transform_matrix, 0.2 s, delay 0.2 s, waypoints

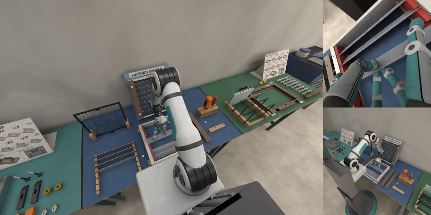R 417 -45 75, -65 -3 -76, 76 -3 -65, 0, tips 0 -6 145, 97 -32 142, 6 7 147, -5 7 147, -89 -29 145. Base. Camera 14 156 922, 59 -26 -77, -40 -92 0
matrix: 0.003 0.761 -0.649 0.417 0.999 -0.029 -0.029 -0.045 -0.041 -0.648 -0.760 0.075; gripper: 0.000; thumb: 0.000 -0.006 0.145; index: 0.097 -0.032 0.142; middle: 0.006 0.007 0.147; ring: -0.005 0.007 0.147; little: -0.089 -0.029 0.145
base: 0.000 0.000 0.000

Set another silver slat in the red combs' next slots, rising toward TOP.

matrix: 0.007 0.750 -0.661 0.414 0.999 -0.031 -0.025 -0.046 -0.039 -0.660 -0.750 0.073; gripper: 0.007; thumb: 0.000 0.012 0.132; index: 0.100 -0.032 0.140; middle: -0.007 -0.007 0.135; ring: 0.009 -0.010 0.132; little: -0.090 -0.029 0.145
